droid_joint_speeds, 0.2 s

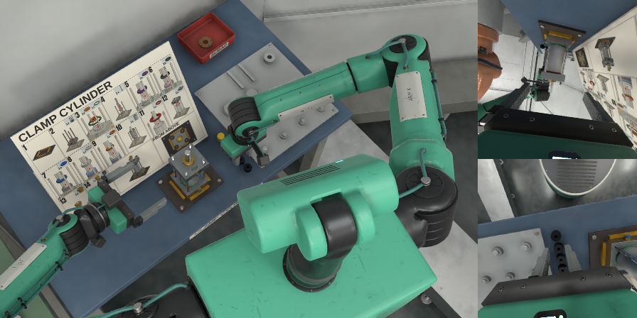R joints 70 36 -103 109 -114 73 -114, 475 -130 31, -1 0 -100, -21 98 0, 31. L joints 44 64 -84 114 -5 21 55, 464 134 138, 26 -94 -21, 96 26 0, 110. Torso joints 763. Base. Camera -90 230 1436, 36 -22 -91, -46 -89 4

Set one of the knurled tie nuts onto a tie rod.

[-0.01, -0.01, 0.00, -0.02, -0.01, -0.01, 0.00, 0.72, 0.00, 0.00, 0.00, 0.00, 0.00, 0.00, 0.00, 0.00, 0.000, 0.000, 0.000, 0.00]
